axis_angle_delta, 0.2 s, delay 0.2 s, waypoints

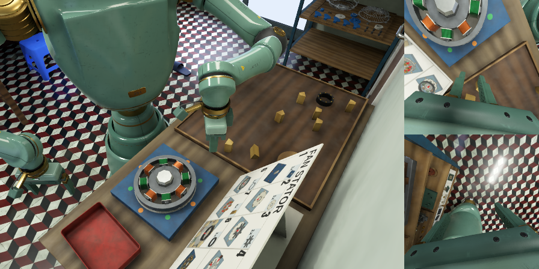R 265 -347 725, 0 -1 -100, -47 -88 1, 102. L 468 103 920, 0 0 -100, -90 43 0, 30. Base. Camera 863 -155 1491, -57 33 -75, 48 88 1

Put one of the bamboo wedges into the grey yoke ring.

right position: -1.4 -0.4 -3.4; rotation: -0.04 -0.11 -0.99 0.6; gripper: 10.8
left position: -0.6 2.0 0.0; rotation: 0.00 -0.01 1.00 17.2
base: 0.0 0.0 0.0
